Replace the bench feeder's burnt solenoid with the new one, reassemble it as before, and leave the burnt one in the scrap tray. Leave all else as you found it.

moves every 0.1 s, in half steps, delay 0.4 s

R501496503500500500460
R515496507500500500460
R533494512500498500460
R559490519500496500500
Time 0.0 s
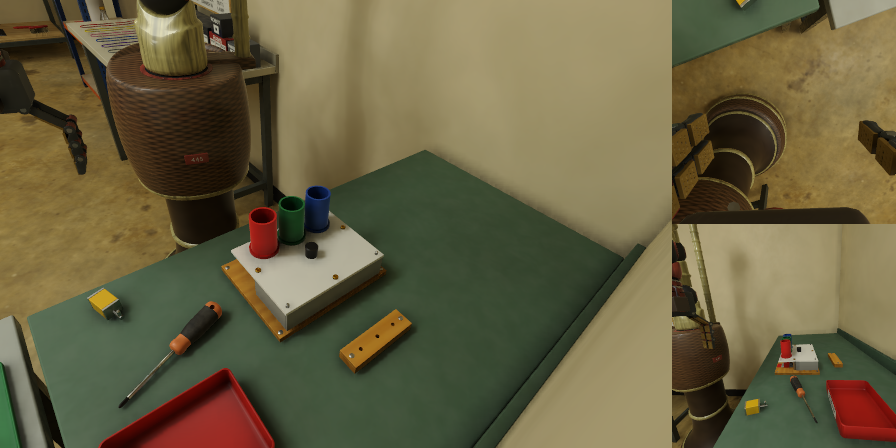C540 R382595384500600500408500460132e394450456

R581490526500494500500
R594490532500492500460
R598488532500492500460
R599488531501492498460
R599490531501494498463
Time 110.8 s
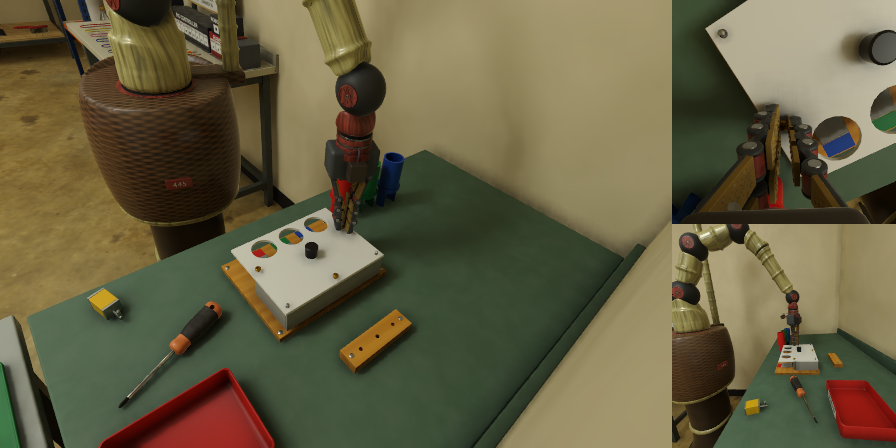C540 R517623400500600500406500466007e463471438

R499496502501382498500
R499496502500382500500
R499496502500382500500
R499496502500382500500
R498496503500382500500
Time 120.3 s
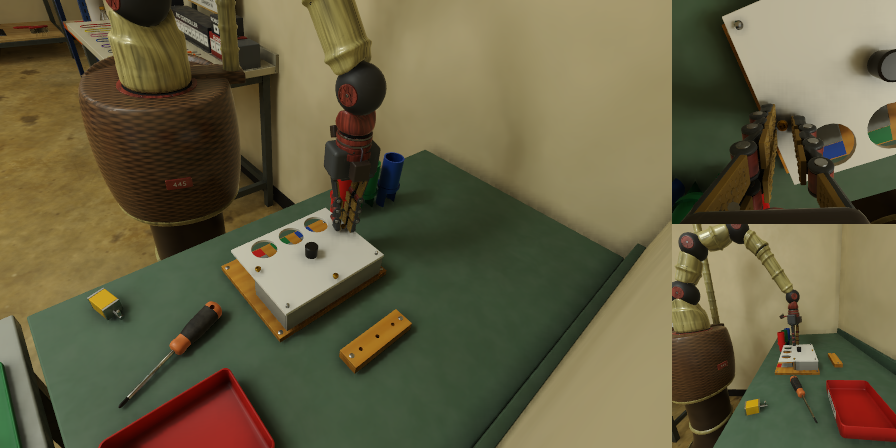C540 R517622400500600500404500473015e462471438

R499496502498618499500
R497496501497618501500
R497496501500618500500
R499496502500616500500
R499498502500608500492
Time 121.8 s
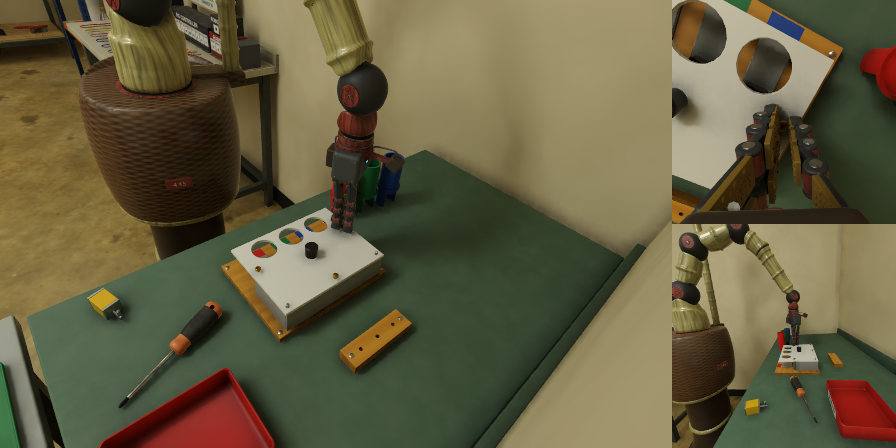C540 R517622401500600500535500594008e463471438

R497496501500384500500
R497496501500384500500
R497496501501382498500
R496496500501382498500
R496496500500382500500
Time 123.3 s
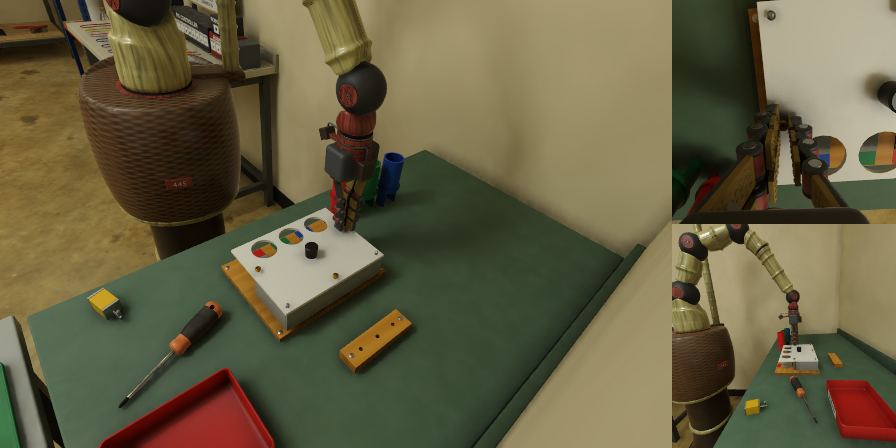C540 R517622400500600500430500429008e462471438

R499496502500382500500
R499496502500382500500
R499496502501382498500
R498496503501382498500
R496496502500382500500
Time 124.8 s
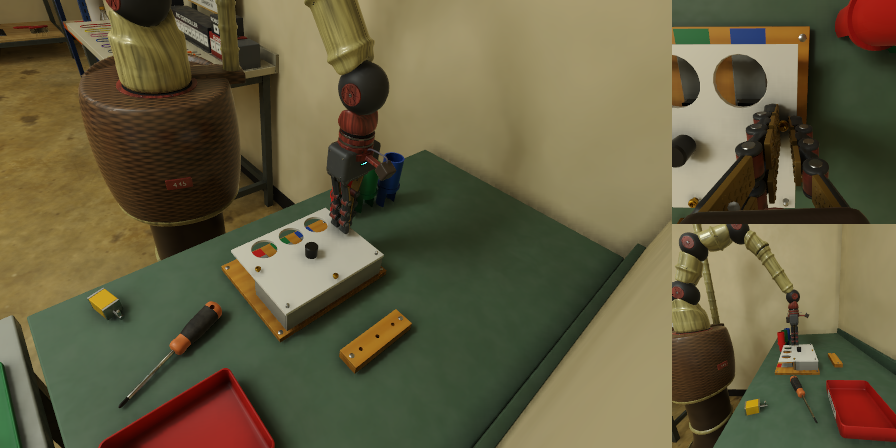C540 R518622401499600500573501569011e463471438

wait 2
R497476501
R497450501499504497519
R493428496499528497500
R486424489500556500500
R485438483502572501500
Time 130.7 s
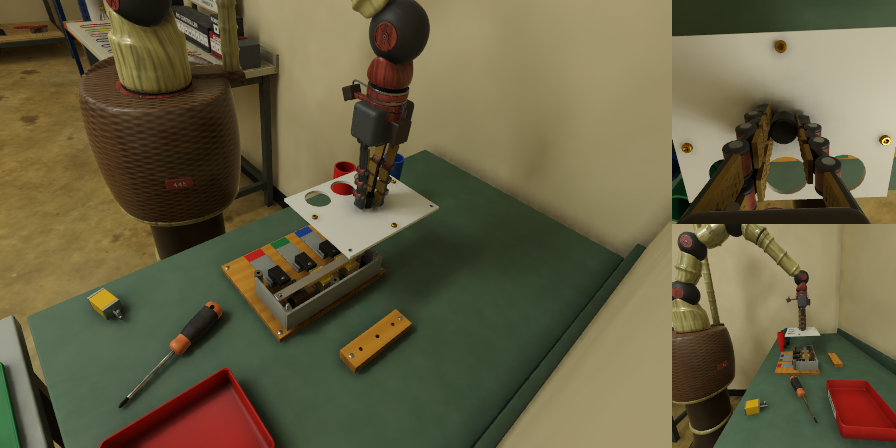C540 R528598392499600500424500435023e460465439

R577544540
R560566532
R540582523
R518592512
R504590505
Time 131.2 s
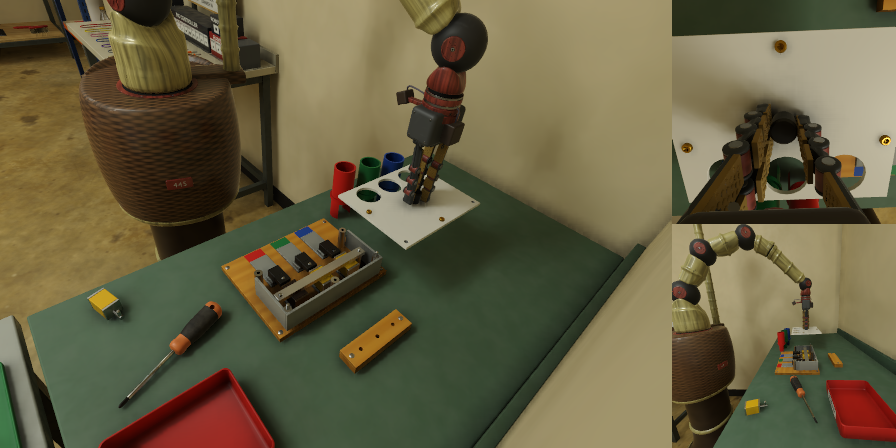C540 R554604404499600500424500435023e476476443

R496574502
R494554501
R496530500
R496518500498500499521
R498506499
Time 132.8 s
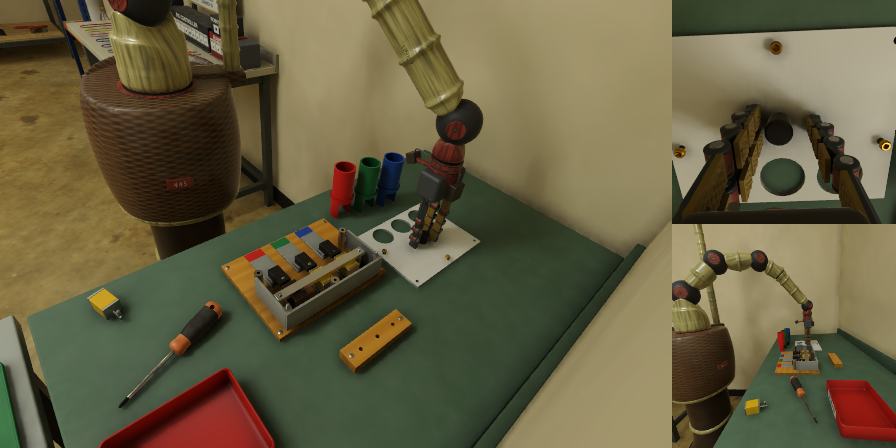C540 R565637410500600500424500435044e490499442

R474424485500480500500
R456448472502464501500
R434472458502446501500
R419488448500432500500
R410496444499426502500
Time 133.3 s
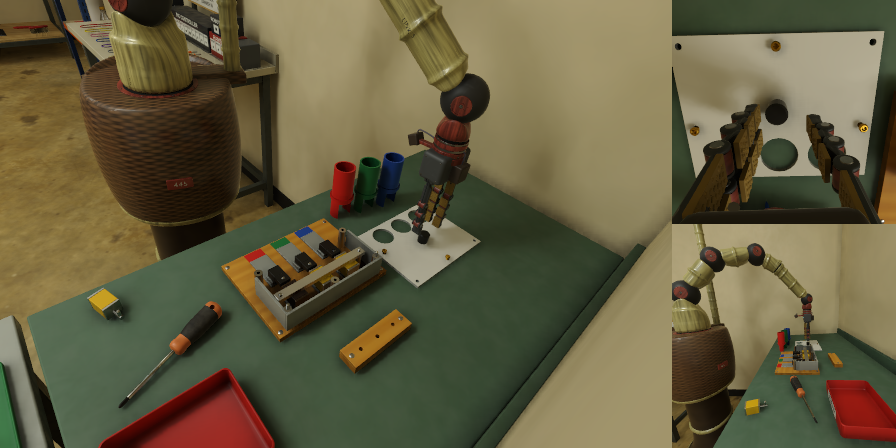C540 R563623409501600500426500433044e486490443

R407496445499426502500
R409498446499424502500
R410498444499424502500
R410498444500424500500
R412500445500426500500
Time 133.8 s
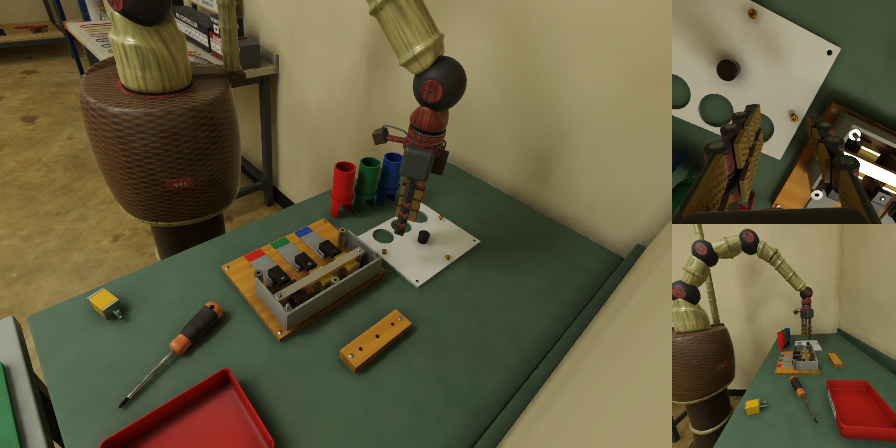C540 R546617397501600500470501405042e475480437

R420500451499434502500
R434500462499446502500
R458510477499466502500
R479516489499482502500
R492512497
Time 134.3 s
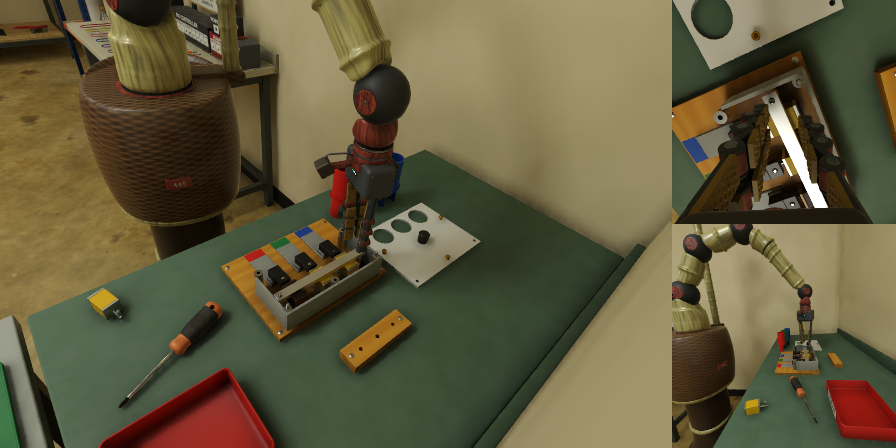C540 R521617382501600501540500408028e462474429

hold
R497496501
hold
hold
R497498501
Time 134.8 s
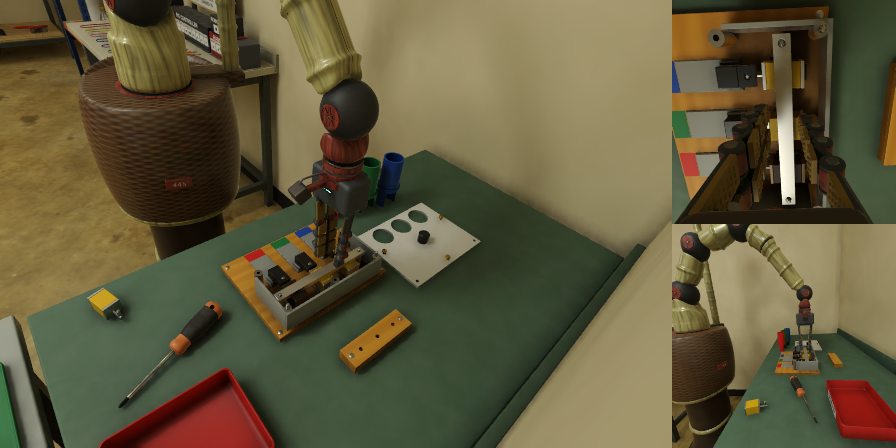C540 R511621375500600501565501424028e459475425

R497502501500498500500
R499518502
R499534502
R497532501
R496520502498500499483
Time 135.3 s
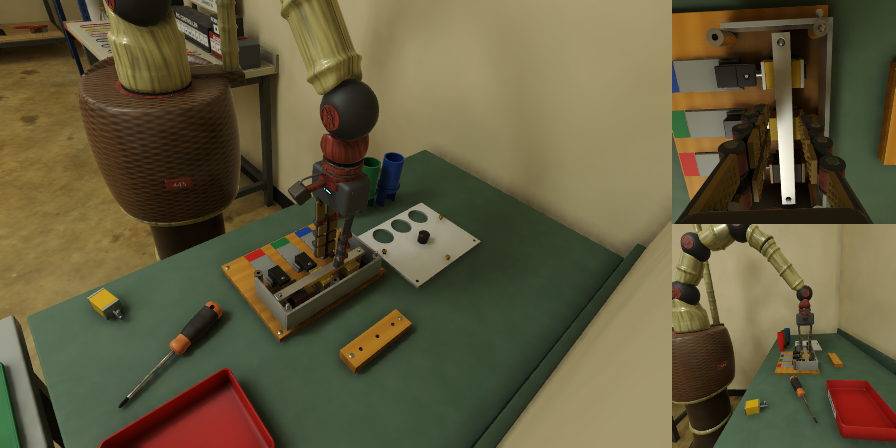C540 R511621375500600500564501424028e459475425

R496506502
hold
hold
hold
hold
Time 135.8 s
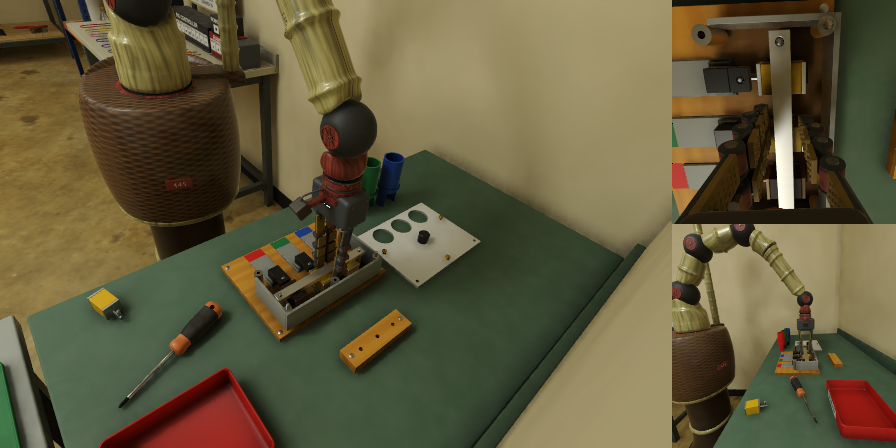C540 R511628375499600500565501424028e461480423

hold
R497496501500502500493
R497496501500502500504
hold
hold
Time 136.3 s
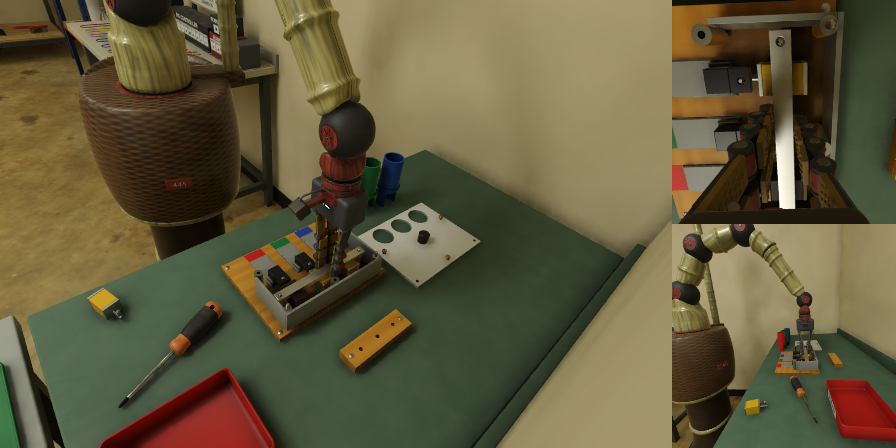C540 R511628375500600500565500424017e461480423

R497476501
R499456502
R501440498
R505438492
R518450476
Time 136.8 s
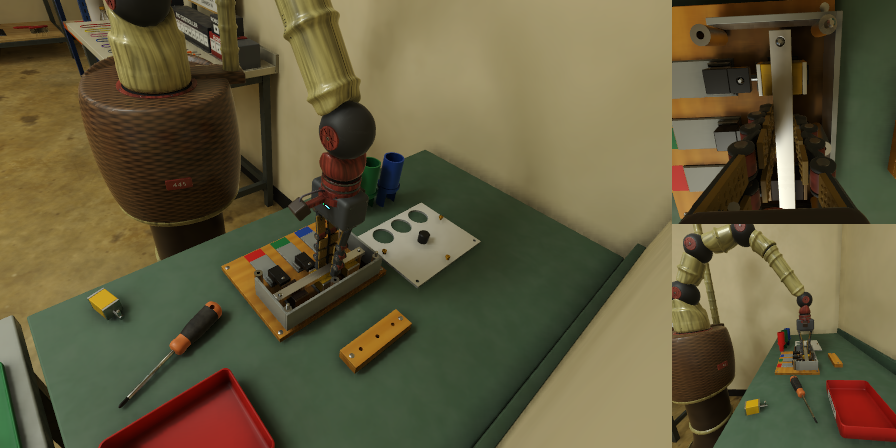C540 R511628375500600500565500424017e461480423

R532474461
R545498446
R552514438
R544532447499498497500
R529546462
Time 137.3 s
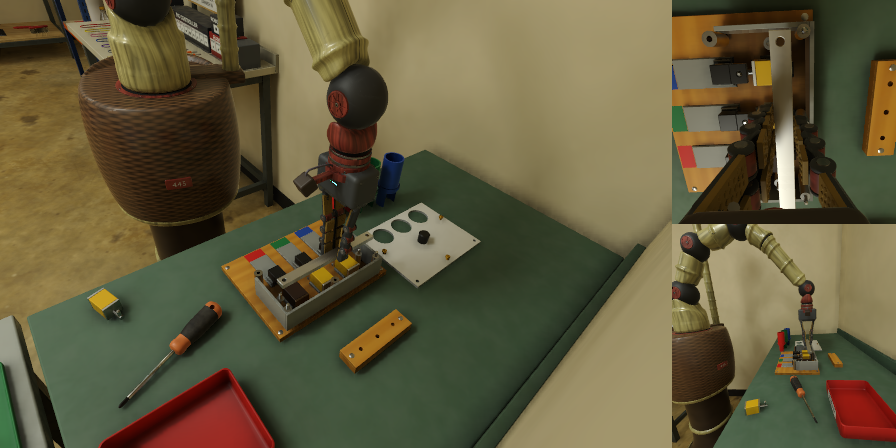C540 R514615372500600500564500424017e458473425

R513562480
R503572492
R498566499
R497548501
R496528502
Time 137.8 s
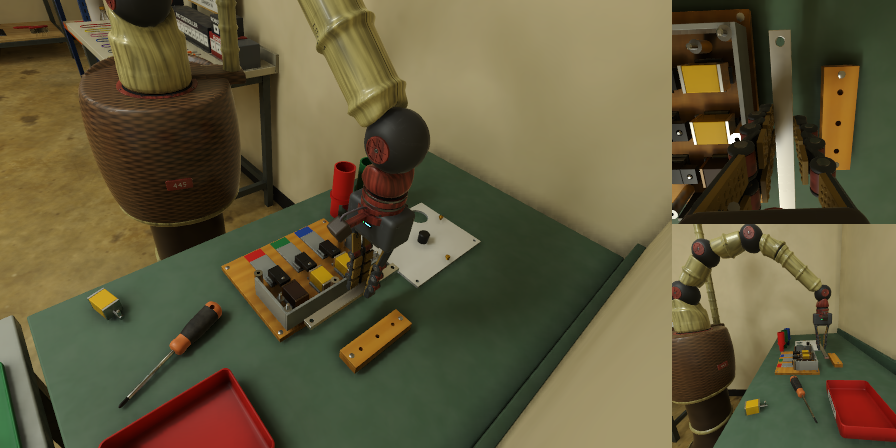C540 R526623358499600501565501424017e466487416

R495516504500500500510
hold
R497502501500502500500
hold
hold
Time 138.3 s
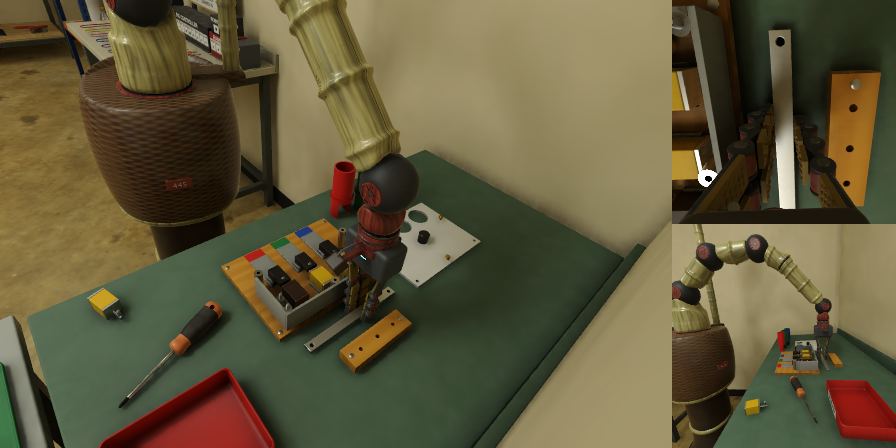C540 R526638357500600500565500424017e470498412

hold
R495500504
hold
hold
R496480502
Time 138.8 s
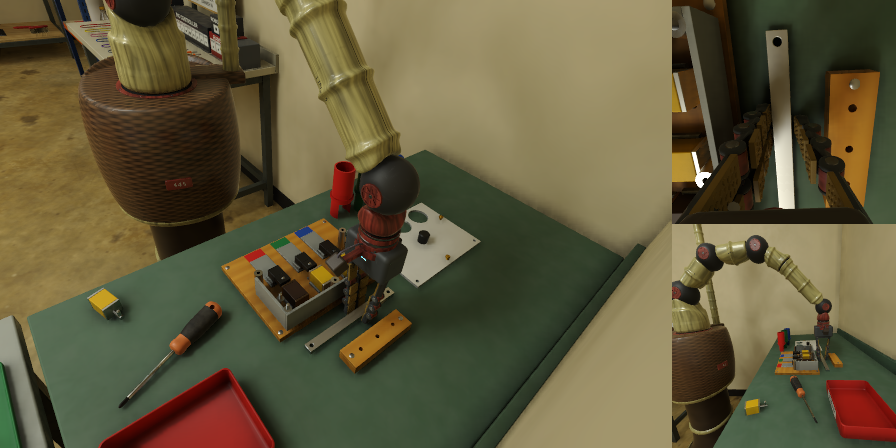C540 R527638357500600500565500424026e470499412

R496456502
R497426501
R490412505500506500500
R478418508500522500500
R462438514500540500500
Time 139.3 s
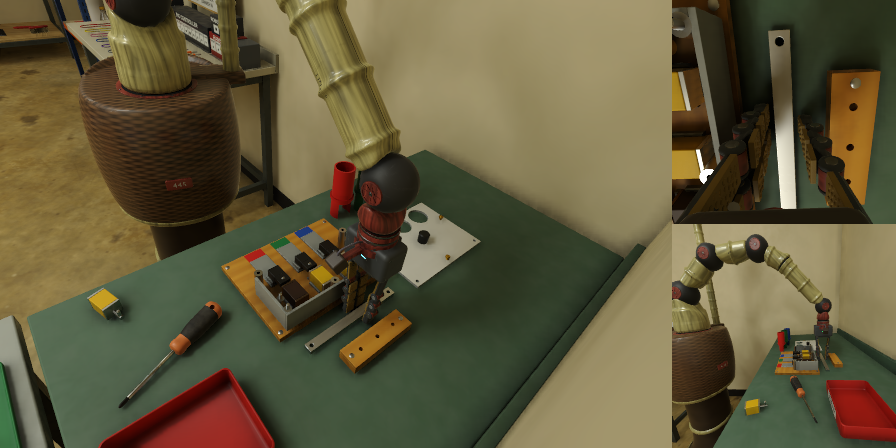C540 R526636357500600500565500424027e470498412

R445464519502562501500
R431480522502580501500
R421492527502590501500
R417498529500594500500
R414500530499596502500
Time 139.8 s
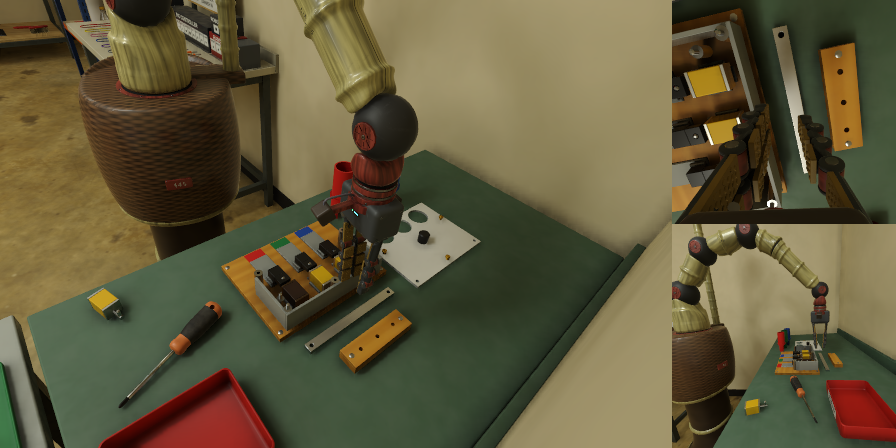C540 R521617359501600500546499411027e463483417

R417500529501596503500
R426500526502584501500
R441502521502568501500
R461510513502544501500
R478518508499524502500
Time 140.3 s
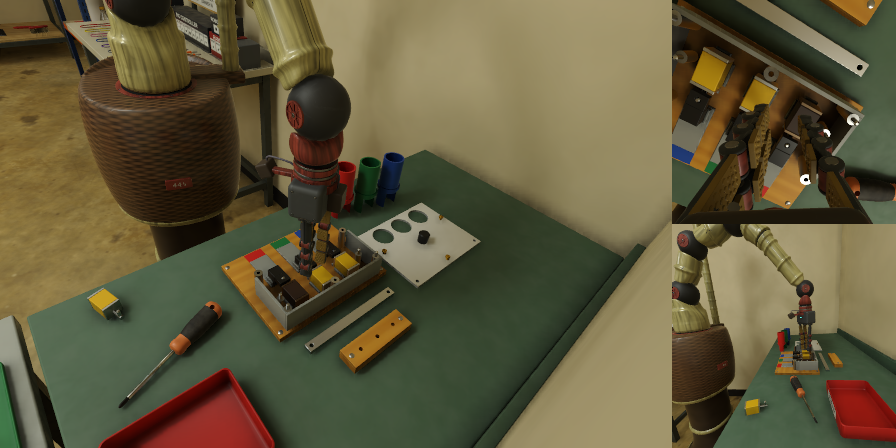C540 R499617367501600499461500408027e452472421

R491512503
R496500502500502500500
hold
hold
R497502501
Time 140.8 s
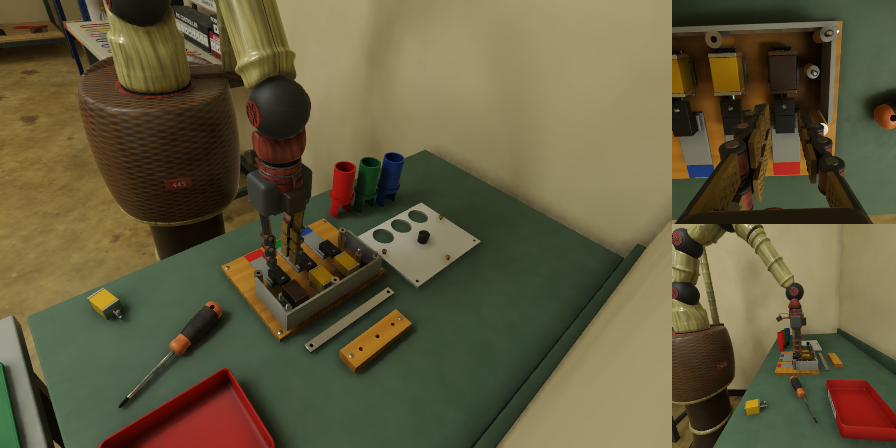C540 R488620370500600500424500435027e446470422

R498512499500498500500
R498534499
R497548501
R496544502
R496528502500500500491
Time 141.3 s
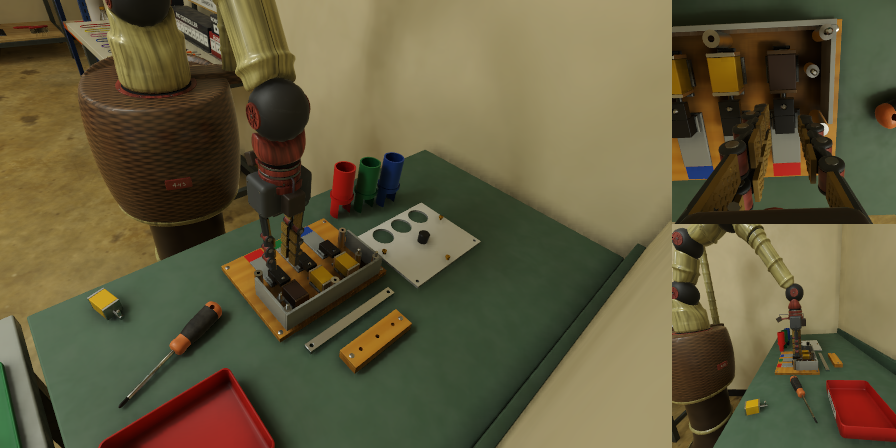C540 R488621370500600500424500435027e446470422

R496510502
hold
R499496502498502499500
hold
hold
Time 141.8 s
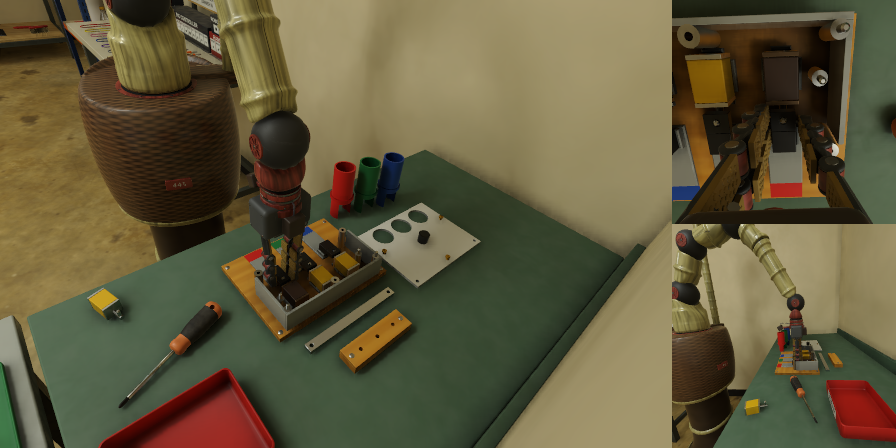C540 R488632370500600501424500435027e449477418

hold
hold
hold
R497480501
R496464502
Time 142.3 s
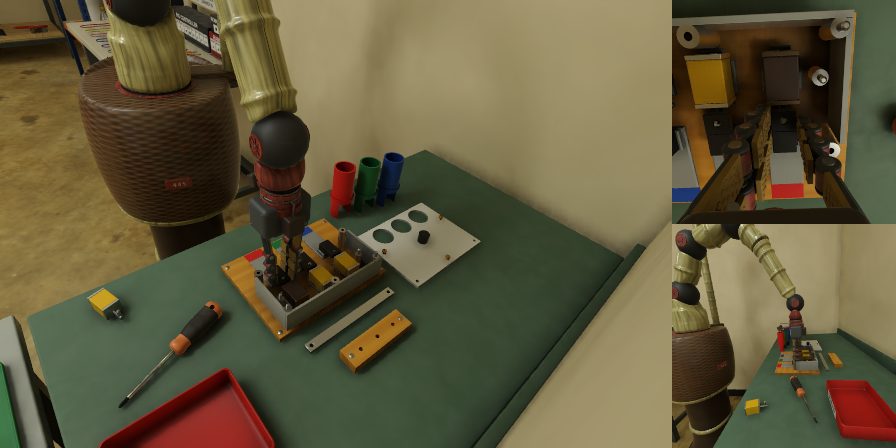C540 R488632370500600500424500435023e450477418

R488464511
R477478525
R467490536
R464498541
R471514534
R481526521502498501500
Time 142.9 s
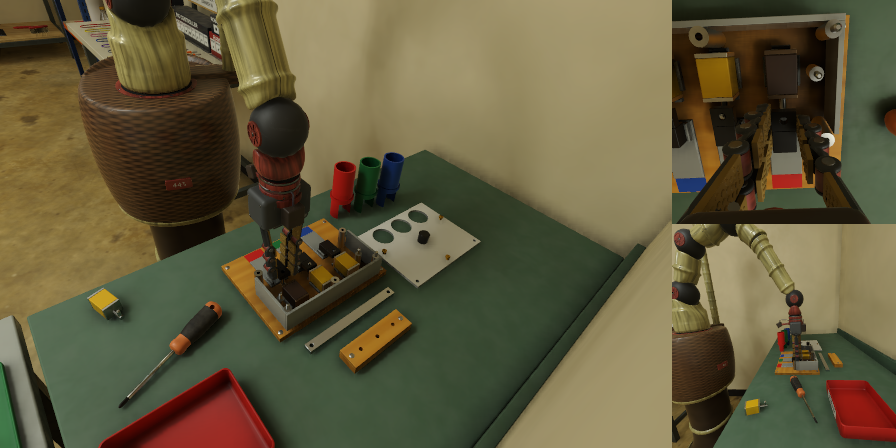C540 R487627371500600500424500435023e448473420

R490526508
R497518501500500500510
R497506501498502499508
hold
hold
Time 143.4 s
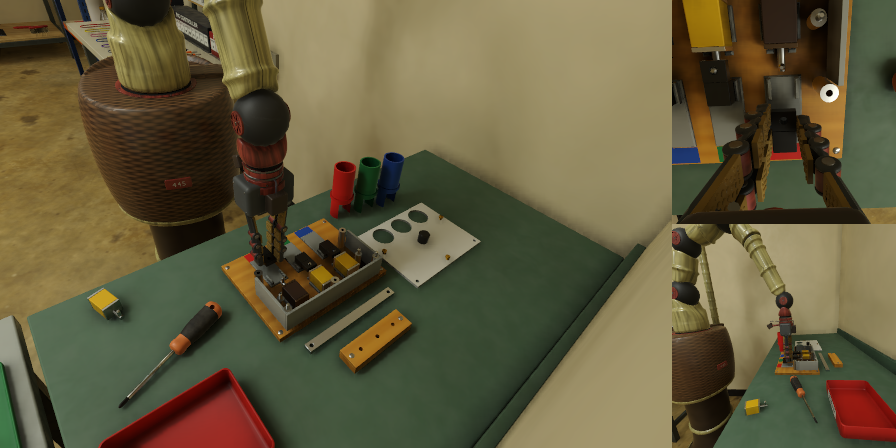C540 R480629380500600500424500435023e445471423

hold
hold
hold
hold
R497478501
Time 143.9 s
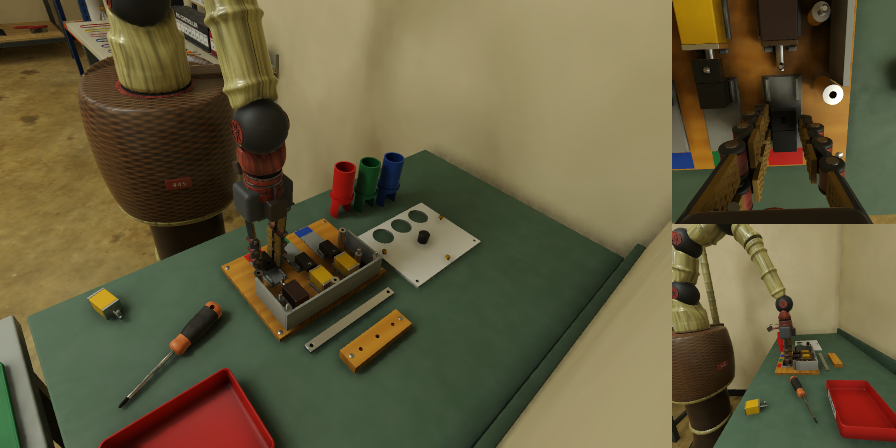C540 R479632380500600500424500435031e446473422

R499456502
R503440495
R508436488502500501506
R523446472
R535464456
R543484449
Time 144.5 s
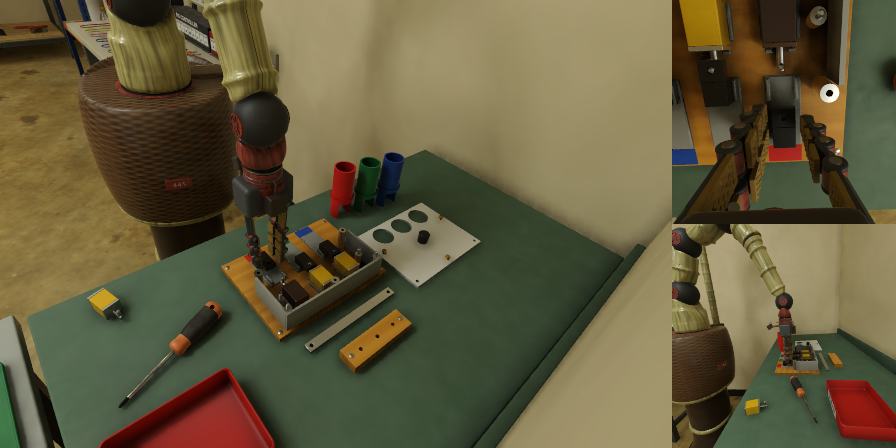C540 R480628380500600499424500435031e445470424

R540498450
R527518465
R515538481499498497500
R504552493
R498558499
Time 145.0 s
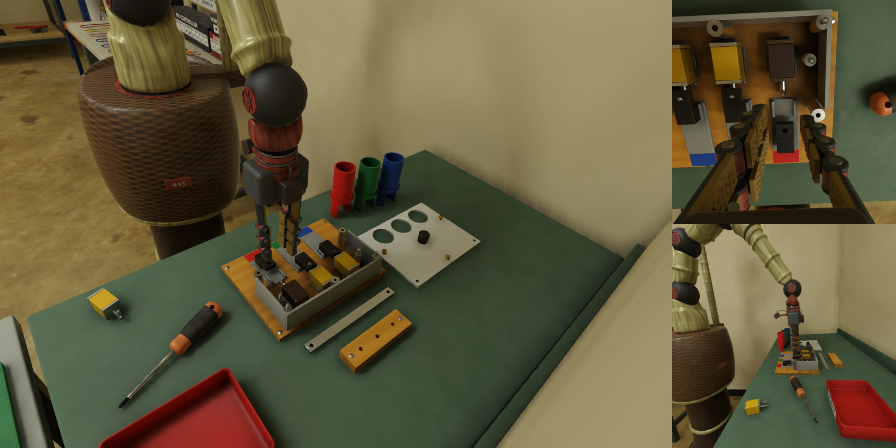C540 R487616371499600500424500435033e445467424

R497546501
R496528502498500499483
R499510502
R498500503498502499500
R497496501
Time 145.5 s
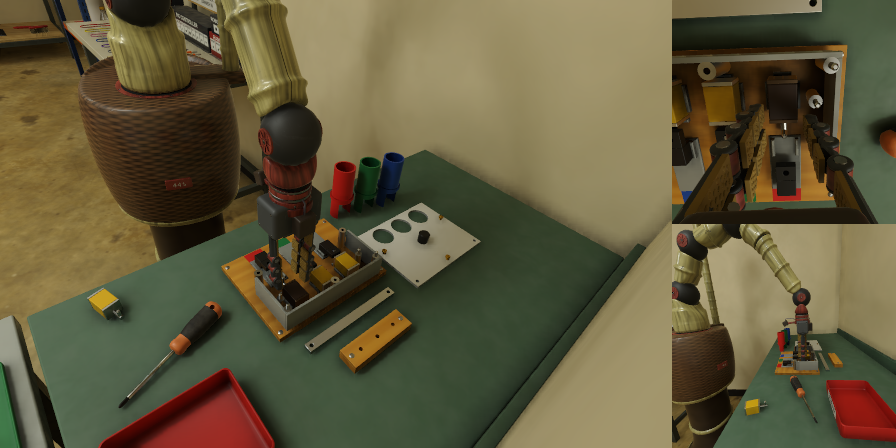C540 R492628365500600501424500435037e450477417

R497496501500500500500
hold
hold
hold
hold
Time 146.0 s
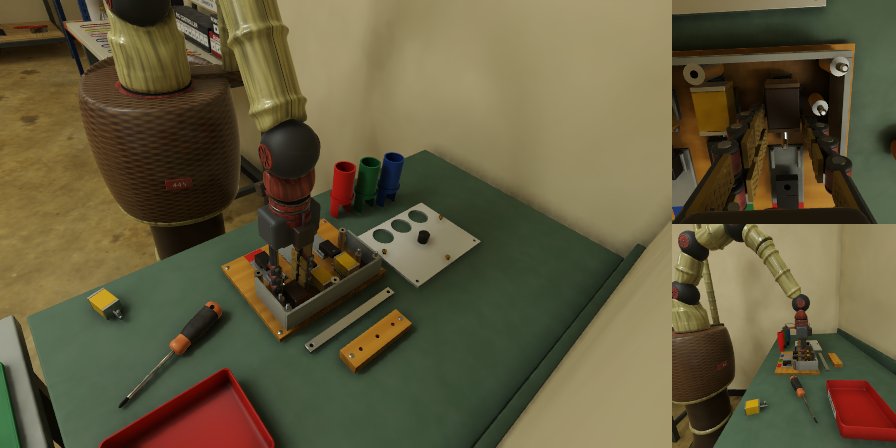C540 R492632365500600500424500435033e451480416

R497476501
R498450499
R498424496500502500500
R493416493500506500500
R486426477500512500500
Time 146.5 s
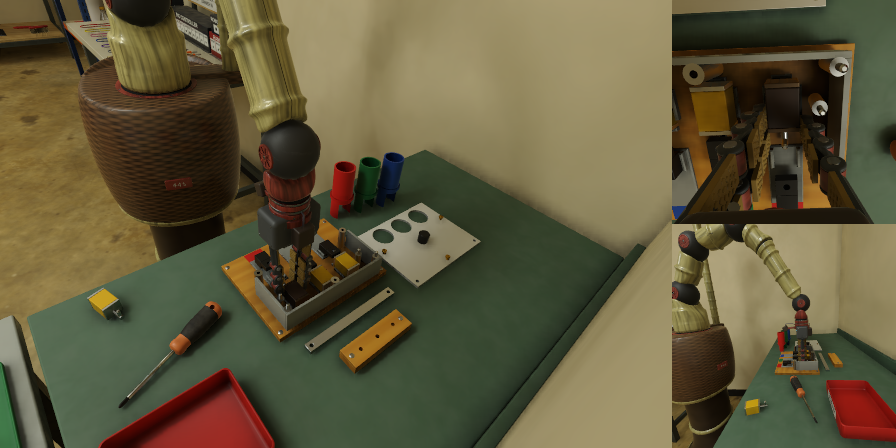C540 R492632365500600500424500435029e452480416

R481448456500522500500
R474476433502534501500
R467496414500544500500
R461506406500548500500
R459506405498550499500
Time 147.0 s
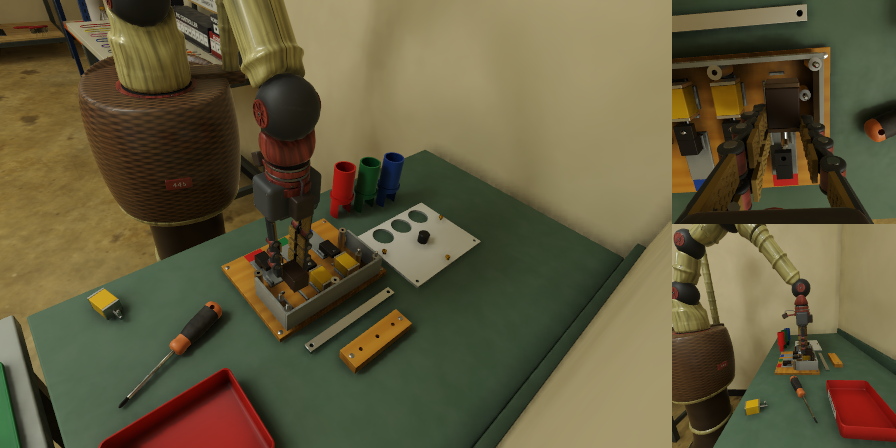C540 R491615363500600499421500439029e446470420

R459504405497550501500
R459504405497550501500
R460506403497550501500
R459508405497550501500
R459508405497550501500
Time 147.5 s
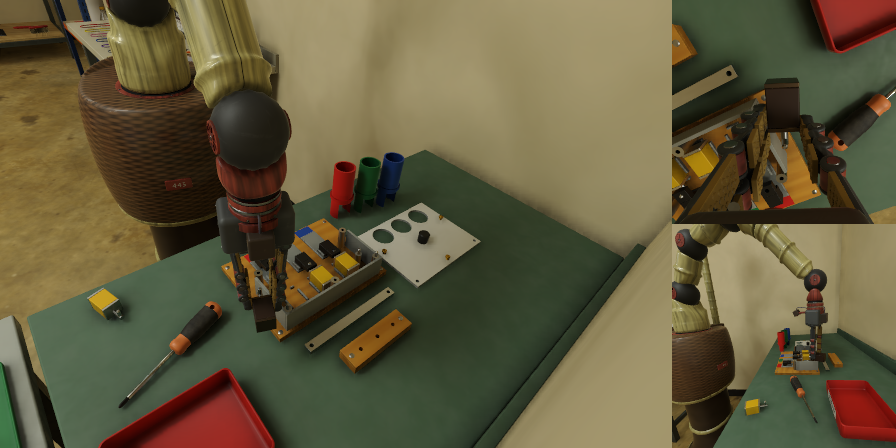C540 R482614339500600501403501475029e442476408

R461506406496548500500
R464504415496542500500
R471506431497536501500
R482512458497524501500
R489518481497512501500
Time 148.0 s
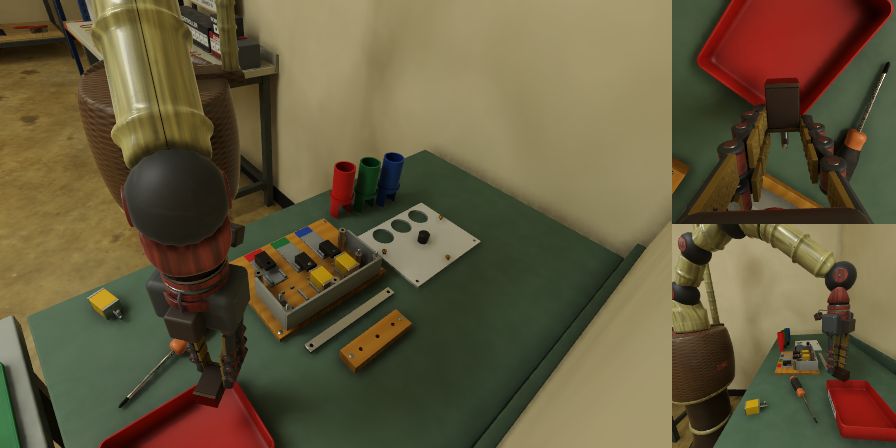C540 R472617313500600502403500523029e437490393

R496510495
hold
hold
hold
hold
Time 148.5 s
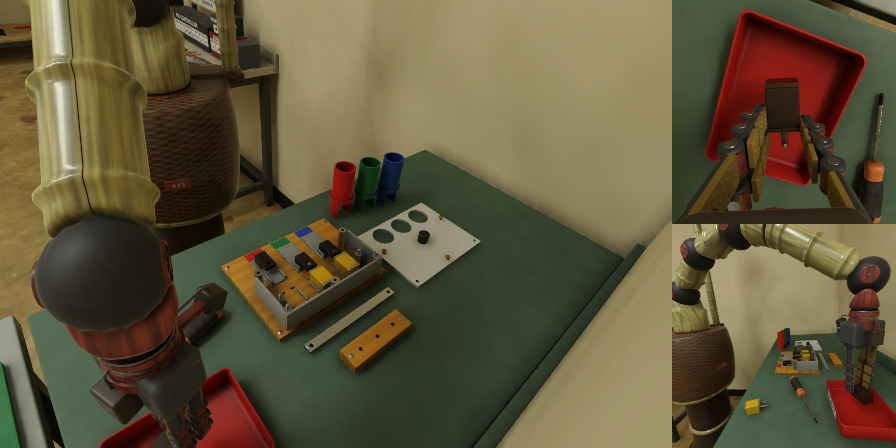C540 R465621296500600501413500549029e434502384

hold
hold
R501494503
hold
hold
R498496503
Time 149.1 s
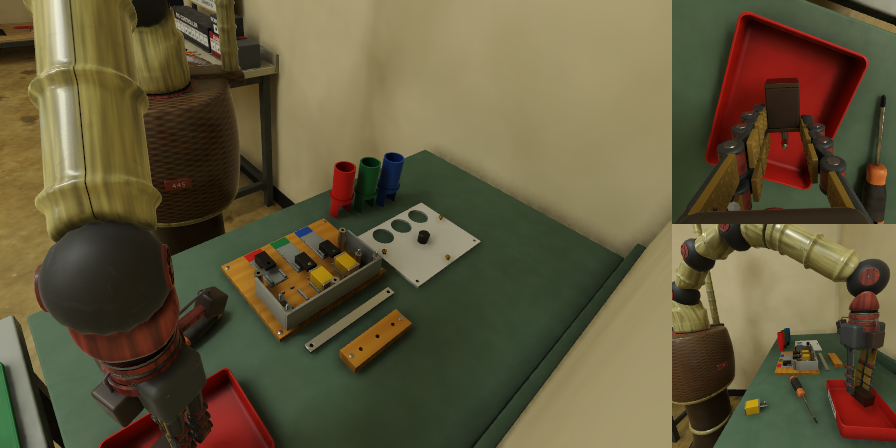C540 R465622296500600500413500549029e434502384

hold
R500496500
R502496497
R502510497
R500534500
R499548502
R499544502
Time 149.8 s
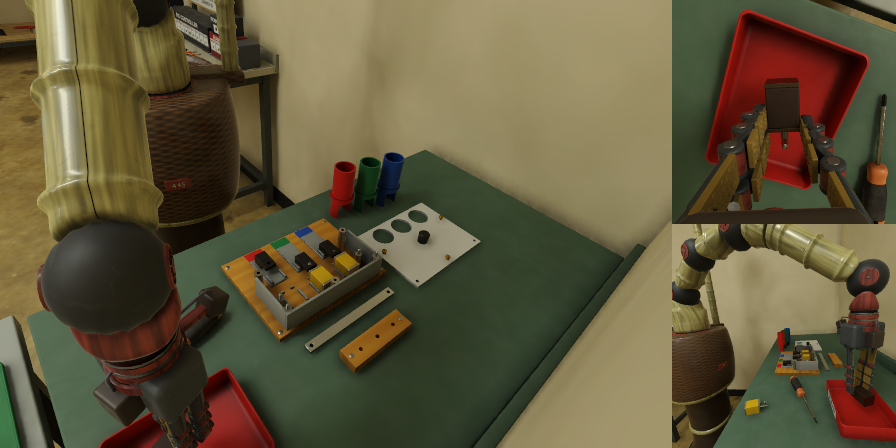C540 R465622296500600500413500549029e434503384

R498530503
R498516503
R498508503498500499516
hold
hold
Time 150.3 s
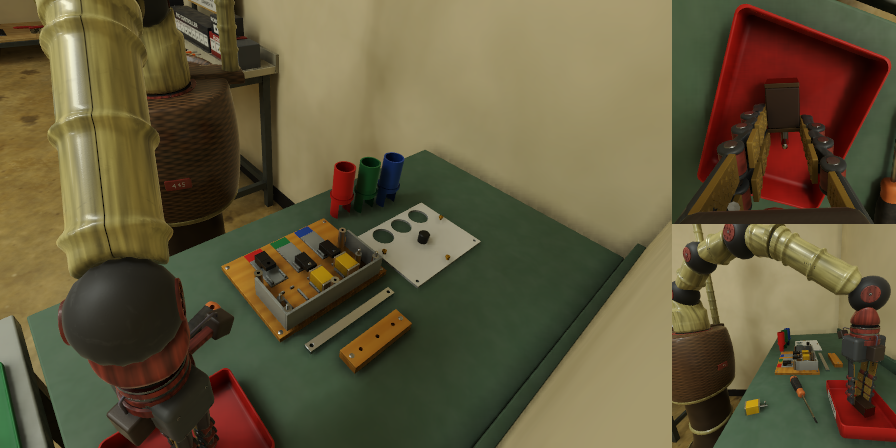C540 R466631295500600501413499549029e435510382

hold
hold
hold
hold
hold
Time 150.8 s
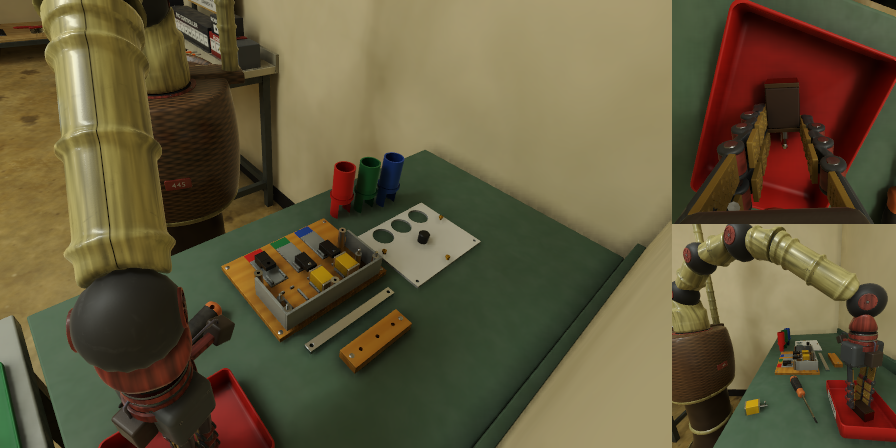C540 R466634296500600500413500549029e435511382

hold
hold
R499476502
R497450501
R495426504500502500500
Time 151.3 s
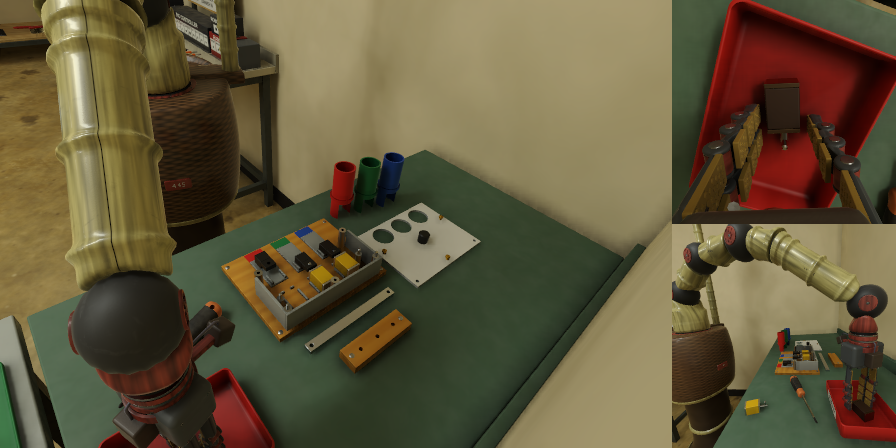C540 R466635296500600500413500549045e435511382

R490418512500508500500
R478430524500520500500
R465452539502530501500
R450480556503546499500
R435494567500558500500
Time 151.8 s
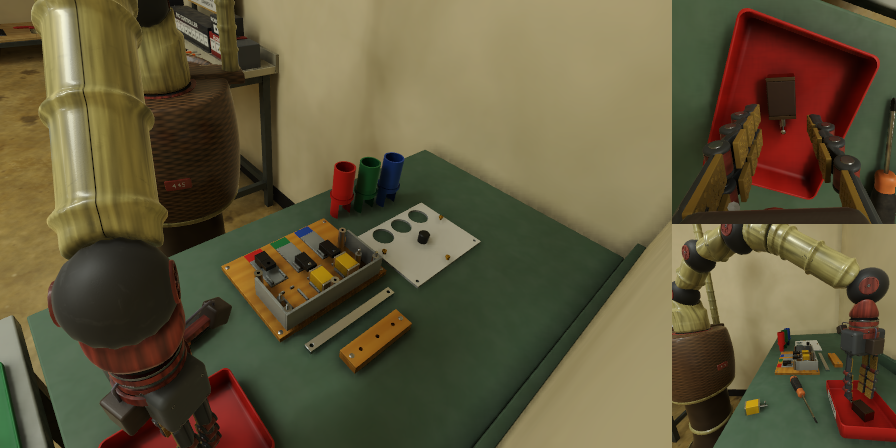C540 R466624296500600499414500551045e434505384

R427504576502564501500
R427506579502566501500
R427508579500566500500
R429508580500566500500
R430506579502566501500
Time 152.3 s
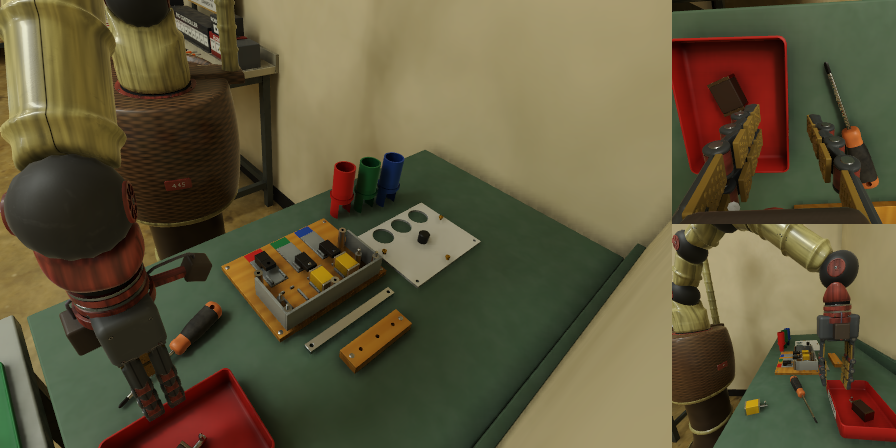C540 R453616310500600499441501581045e428487392

R430506579502566501500
R428508578502566501500
R430508579502564501500
R438506570502558501500
R449506557502546501500
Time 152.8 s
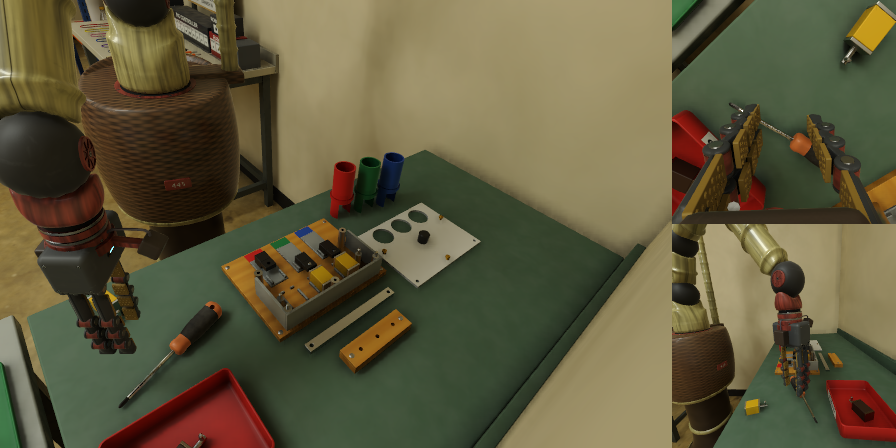C540 R433619331500600499500501600045e418475402

R467514536502530501500
R484520518502516501500
R495514508
hold
R501496503
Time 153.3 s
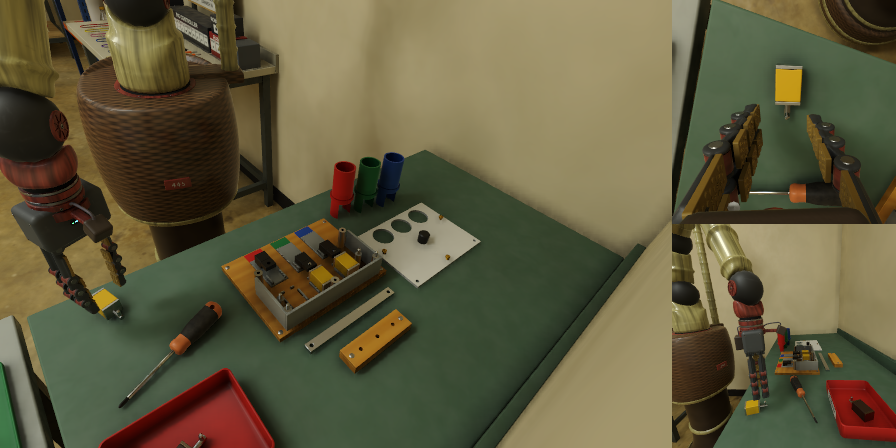C540 R417622349500600500551500586045e409468410

hold
hold
hold
R502510501
R502524504
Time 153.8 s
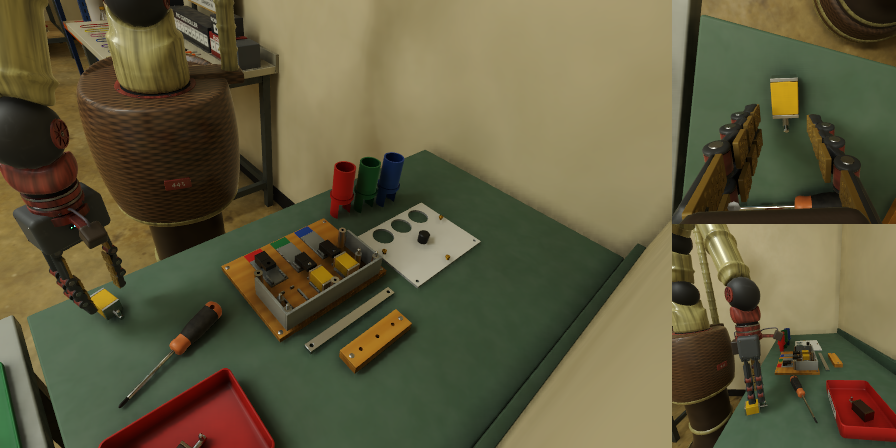C540 R416625350500600500554500584045e409469409

R502534504
R500536500498500499475
R499530502
R499518502
R500506504
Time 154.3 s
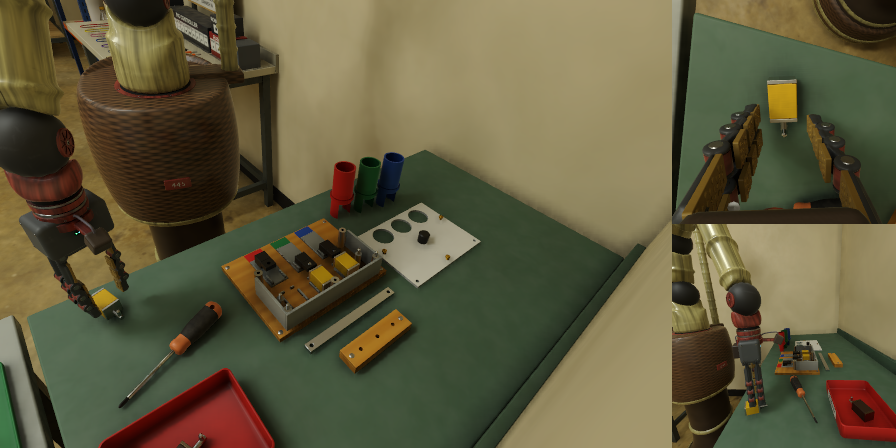C540 R416629351500600501554500584045e409471407

hold
hold
hold
hold
hold
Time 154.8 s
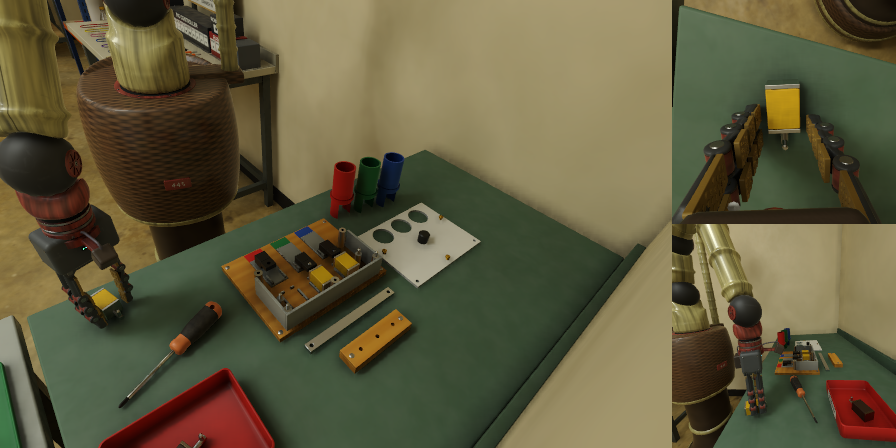C540 R416635351500600500554500584041e409476404

R500476500
R500452500
R502426501500498500500
R507412504500492500500
R524418506502474501500
